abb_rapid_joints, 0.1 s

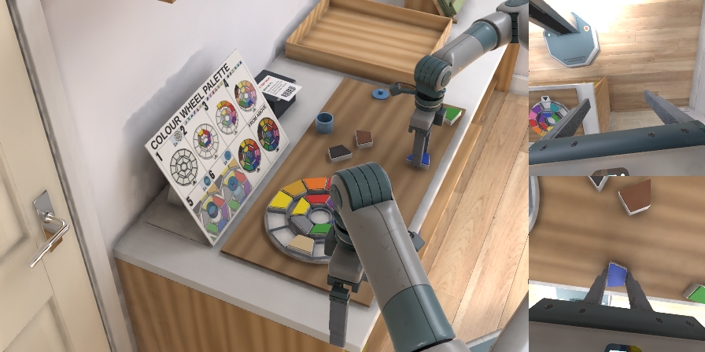R joints 62 61 -75 132 -106 92 73, 433 -297 34, 0 0 -100, -8 -100 0, 40. L joints 117 78 -85 122 -68 113 -132, 404 446 334, 0 0 -100, 0 100 0, 128. Torso joints 659. Base. Camera 236 1160 1302, 29 -67 -68, -93 -38 -3
T_ROB_R: MoveAbsJ [62.0,61.4,-74.7,132.3,-106.1,91.6,73.3], vmax, fine, tool0;
T_ROB_R: g_MoveTo 40.5;
T_ROB_L: MoveAbsJ [117.2,78.3,-85.4,121.5,-67.8,113.0,-131.9], vmax, fine, tool0;
T_ROB_L: g_MoveTo 128.0;
Set_torso [658.6];
Set_base [0.0,0.0,0.0];

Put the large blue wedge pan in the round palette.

T_ROB_R: MoveAbsJ [62.4,61.5,-74.6,132.5,-105.6,91.8,73.4], vmax, fine, tool0;
T_ROB_R: g_MoveTo 31.5;
